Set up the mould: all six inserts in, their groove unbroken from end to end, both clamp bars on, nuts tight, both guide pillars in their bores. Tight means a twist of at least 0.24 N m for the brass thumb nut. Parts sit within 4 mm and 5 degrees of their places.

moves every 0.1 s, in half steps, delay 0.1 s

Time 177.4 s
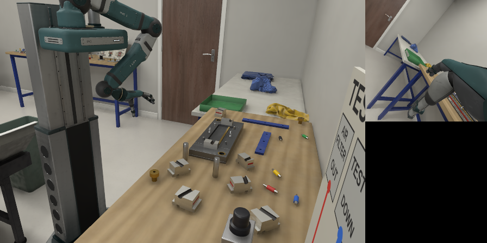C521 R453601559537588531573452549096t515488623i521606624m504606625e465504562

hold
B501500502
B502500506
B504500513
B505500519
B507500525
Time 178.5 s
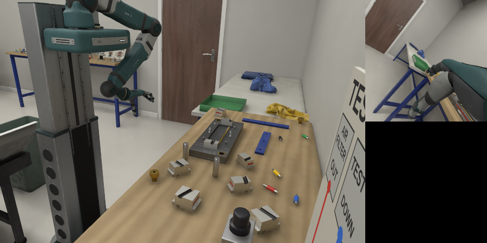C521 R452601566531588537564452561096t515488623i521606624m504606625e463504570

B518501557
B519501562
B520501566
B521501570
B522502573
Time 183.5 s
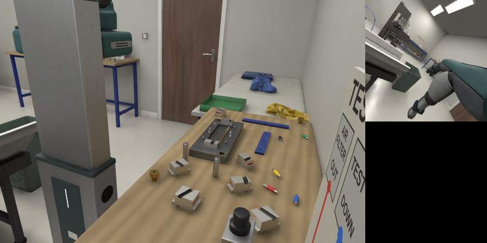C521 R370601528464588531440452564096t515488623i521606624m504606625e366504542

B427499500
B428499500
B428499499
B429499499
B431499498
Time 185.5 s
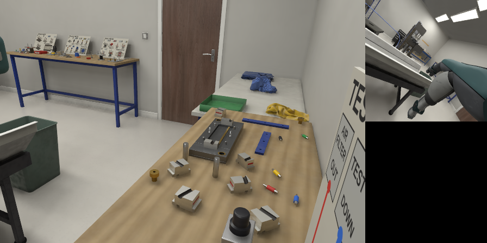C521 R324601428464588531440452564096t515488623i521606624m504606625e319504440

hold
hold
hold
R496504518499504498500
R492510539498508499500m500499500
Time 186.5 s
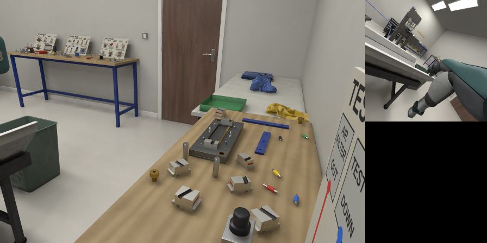C521 R322606449472590533448457574096t515489623i521604624m504605625e326496448

R521506587495520495500
R533500584495520495500
R541496582495522495500t500501500m500499500
R550494578495522495500
R555492574495522495500t500501500i500499501
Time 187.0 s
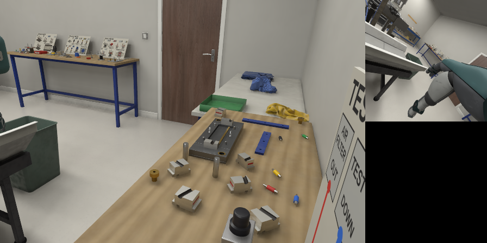C521 R329607472481593532462463585096t515490624i521604624m504604625e339486458

R558492569495520495500
R563488564493520496500m500499500
R568484561493522498500
R571482556493522498500
R575482548495520497500
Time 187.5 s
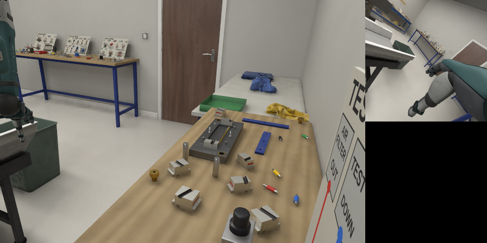C521 R346604489490595529479470593096t515490624i521603625m504603625e355477465

R576480546495520497500t500501500i500499500m500499500
R578478543493520498500
R579476541493520498500t500501501
R584476536493520498500
R587476531493520498500m500499500
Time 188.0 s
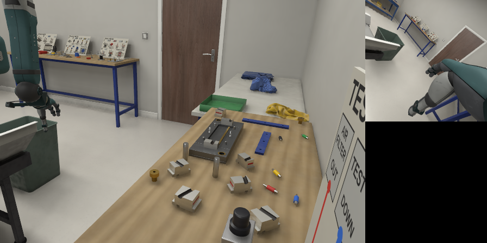C521 R366598501497597524496475597096t515491624i521602625m504602625e371467467

R588478526496520499500i500499500
R589480524496520499500t500501500m500499500
R591478521494518500500
R590476518494518500500t500502500i500499500
R590478511494518500500t500501500m500499500
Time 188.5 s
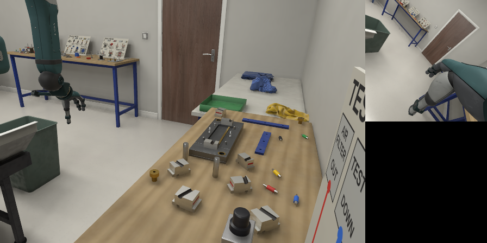C521 R390592508501598519514481597094t515493624i521601625m504602625e387459465

R591480507496518499500
R592480504496518499500m500499500
R594478504496518499500m500499500
R593482498496518501500
R592484494496518501500t500501500i500499500m500499500
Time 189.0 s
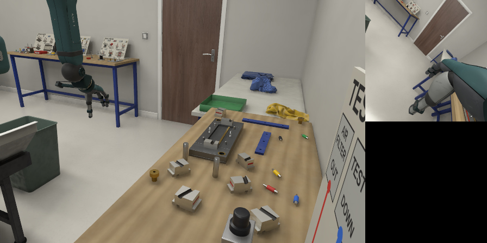C521 R414587509504599514531485594092t515494624i521600625m504600625e401452460

R594484494496518501500
R593484492496518501500t500502500i500499500
R593486490496516501500t499500500m500499500
R591486486496516501500
R590486482498516501500
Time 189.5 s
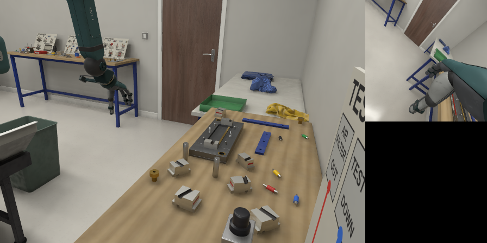C521 R439583507505599509546490588089t515495624i521599625m504599625e414449454

R592486480498518501500t500501500i500499500m500499500
R591488476498516501500
R590490472498516501500
R587488469498516501500m500499500
R585488463498516501500t500501500i500499500
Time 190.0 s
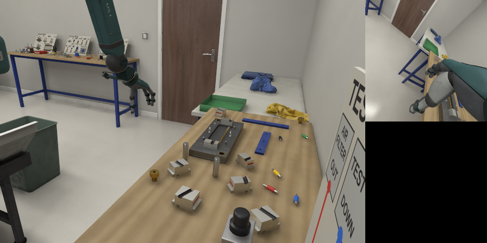C521 R463580501505600507560492580087t515496624i521598625m504598625e425448447

R587488460498516501500m500499500
R585490461496516501500t500501500
R582490458496516501500m500499500
R581490454498516501500t500501500i500499500
R580490452498516501500i500499500m500499500
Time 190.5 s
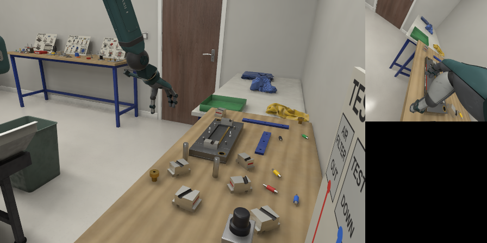C521 R485577491504600503572495570085t515497624i521596625m504597625e434448438

R579492448498516501500t500501500
R577490446498516501500m500499500
R574488445498516501500
R574490443498516501500
R573494439498514501500
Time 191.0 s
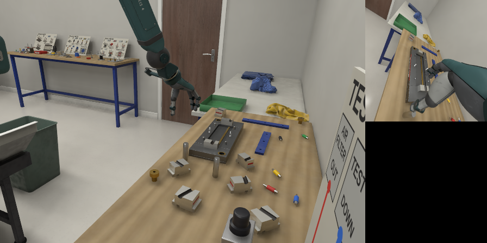C521 R506574477503600501581497558083t515498624i521596625m504596625e442449429

R570494438498514501500
R568492436498516501500
R566492435498516501500
R563494432498514501500
R562494428498514501500
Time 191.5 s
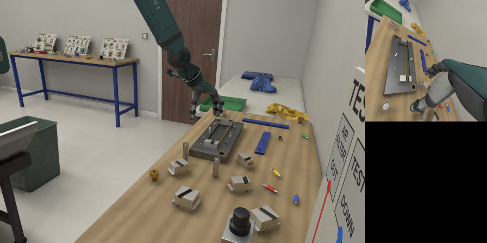C521 R524572460502600500589498546083t515498624i521596625m504596625e449451420

R559494426500516500500
R557494425500516500500
R555494425498514501500
R550496425498514501500
R548498423500514500500
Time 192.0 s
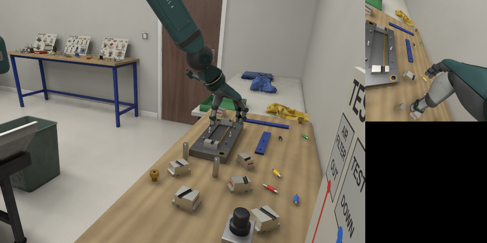C521 R539571440501600499594500533083t515498624i521596625m504596625e455454409

R547496421500514500500
R543496422500514500500
R534496435500510500500
R525498452499506498500
R512498474499504498500
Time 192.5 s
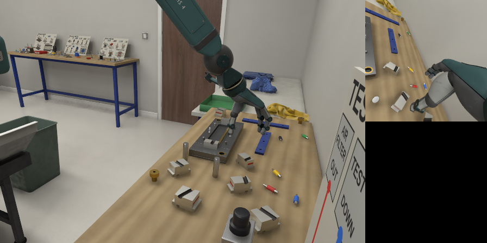C521 R550570422500600499598500522083t515498624i521596625m504596625e459458400

R504500491
hold
hold
hold
R500508500e500508500
R500522500e500522500
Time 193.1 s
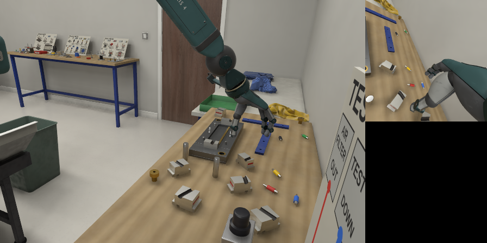C521 R551570419501600499598500521083t515498624i521596625m504596625e459459398

R498536501e500536500
R500546500e500546500
R500554500e502552501
R500546500e502546499
R500540500e500540500
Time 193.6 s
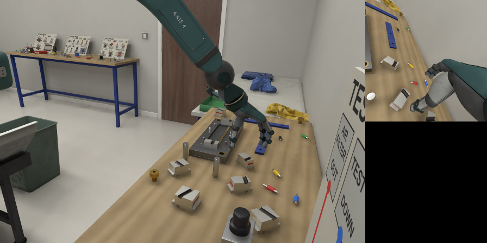C521 R551581419501600498598500521083t515498624i521596625m504596625e459469398

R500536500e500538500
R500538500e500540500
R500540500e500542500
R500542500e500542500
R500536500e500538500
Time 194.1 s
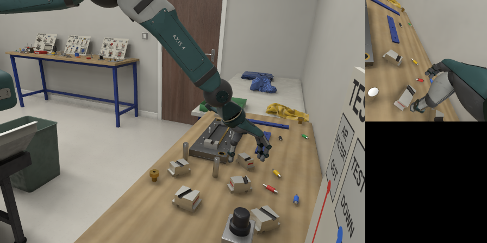C521 R551592419501600498598500521083t515498624i521596625m504596625e459480398

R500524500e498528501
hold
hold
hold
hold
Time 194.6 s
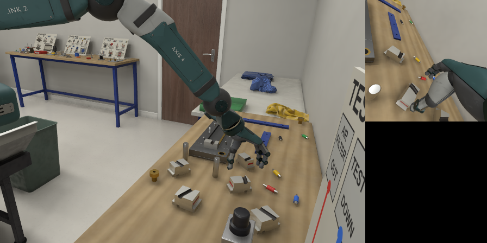C521 R551597419501600499598499521083t515498624i521596625m504596625e459486398

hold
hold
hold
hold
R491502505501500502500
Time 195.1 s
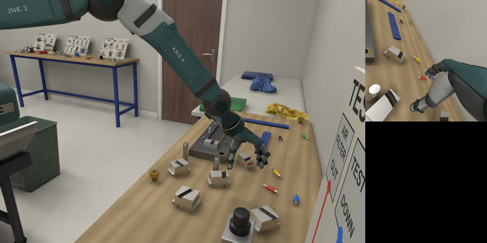C521 R551597419501600498598500521083t515498624i521596625m504596625e459486398

R479502508502502501500
R470500512504504501500
R464502514506506500500
R460506515507506502500
R459506517507506502500
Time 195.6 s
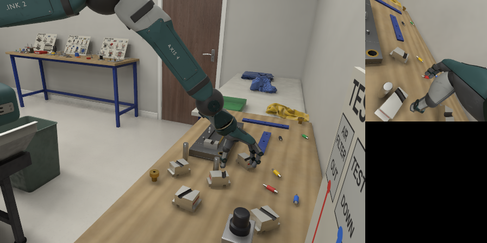C521 R545598422500600502598500518083t515498624i521596625m504596625e458482399

R459510517507506502500
R463516516507506502500
R470526512505504503500
R479534508504504501500
R489540505
